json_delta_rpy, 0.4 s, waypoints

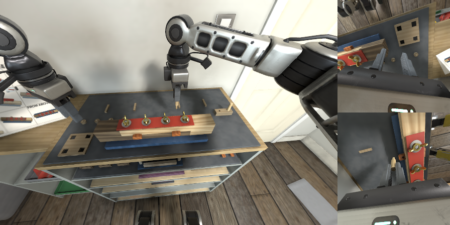R 471 -30 155, -1 0 -100, -100 -9 1, 11. L 362 300 166, 0 0 -100, 41 91 0, 40. Base. Head 0 45. Camera 121 0 419, 71 0 -71, 0 -100 0

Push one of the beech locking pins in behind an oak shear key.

{"right": {"position": {"x": -33.4, "y": 139.6, "z": 2.3}, "rotation": {"roll": 0.0, "pitch": -0.4, "yaw": 0.0}, "grip": 0.00}, "left": {"position": {"x": -0.1, "y": 0.2, "z": -0.1}}}
